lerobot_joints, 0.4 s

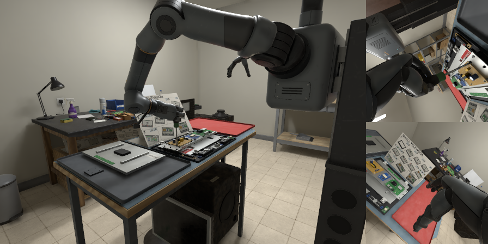R joints 5 85 23 113 -89 81 -172, 467 -311 382, 0 0 -100, 96 28 0, 96, tips 17 -13 122, 29 106 123, 6 107 125, -18 107 121. L joints 100 68 -133 83 -160 -78 149, 514 187 194, 41 -85 -31, 91 41 8, 20, tips 16 -28 123, 25 -62 124, 6 -65 124, -14 -61 121. Torso joints 740. Base. Camera -131 809 370, 67 -71 -22, -73 -69 -1
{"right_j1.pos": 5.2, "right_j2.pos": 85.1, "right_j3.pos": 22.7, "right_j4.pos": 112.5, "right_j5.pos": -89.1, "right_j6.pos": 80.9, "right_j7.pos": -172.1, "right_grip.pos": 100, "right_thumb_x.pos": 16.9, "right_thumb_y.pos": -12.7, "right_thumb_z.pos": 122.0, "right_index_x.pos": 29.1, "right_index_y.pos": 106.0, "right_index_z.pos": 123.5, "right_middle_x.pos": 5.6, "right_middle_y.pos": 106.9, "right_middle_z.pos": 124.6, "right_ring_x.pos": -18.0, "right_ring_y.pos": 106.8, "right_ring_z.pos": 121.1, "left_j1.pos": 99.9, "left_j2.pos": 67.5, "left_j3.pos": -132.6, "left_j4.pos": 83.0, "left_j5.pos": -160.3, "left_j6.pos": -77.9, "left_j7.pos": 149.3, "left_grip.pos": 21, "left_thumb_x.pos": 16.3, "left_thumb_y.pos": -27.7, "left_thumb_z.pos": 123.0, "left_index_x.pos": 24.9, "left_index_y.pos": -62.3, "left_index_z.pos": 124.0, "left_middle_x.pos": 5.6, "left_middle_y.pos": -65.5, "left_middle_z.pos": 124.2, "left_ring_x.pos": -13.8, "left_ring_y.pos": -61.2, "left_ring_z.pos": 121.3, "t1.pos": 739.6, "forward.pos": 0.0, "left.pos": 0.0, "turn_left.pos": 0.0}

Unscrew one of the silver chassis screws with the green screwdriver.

{"right_j1.pos": 5.0, "right_j2.pos": 84.9, "right_j3.pos": 23.1, "right_j4.pos": 112.6, "right_j5.pos": -89.1, "right_j6.pos": 81.0, "right_j7.pos": -172.2, "right_grip.pos": 100, "right_thumb_x.pos": 16.8, "right_thumb_y.pos": -12.6, "right_thumb_z.pos": 122.0, "right_index_x.pos": 29.1, "right_index_y.pos": 105.9, "right_index_z.pos": 123.5, "right_middle_x.pos": 5.6, "right_middle_y.pos": 106.9, "right_middle_z.pos": 124.6, "right_ring_x.pos": -18.0, "right_ring_y.pos": 106.8, "right_ring_z.pos": 121.1, "left_j1.pos": 102.9, "left_j2.pos": 68.4, "left_j3.pos": -133.8, "left_j4.pos": 84.8, "left_j5.pos": -160.6, "left_j6.pos": -77.1, "left_j7.pos": 152.1, "left_grip.pos": 5, "left_thumb_x.pos": 19.4, "left_thumb_y.pos": -57.9, "left_thumb_z.pos": 111.5, "left_index_x.pos": 24.4, "left_index_y.pos": -48.8, "left_index_z.pos": 119.0, "left_middle_x.pos": 5.6, "left_middle_y.pos": -54.2, "left_middle_z.pos": 119.5, "left_ring_x.pos": -13.8, "left_ring_y.pos": -56.2, "left_ring_z.pos": 119.8, "t1.pos": 739.7, "forward.pos": 0.0, "left.pos": 0.0, "turn_left.pos": 0.0}
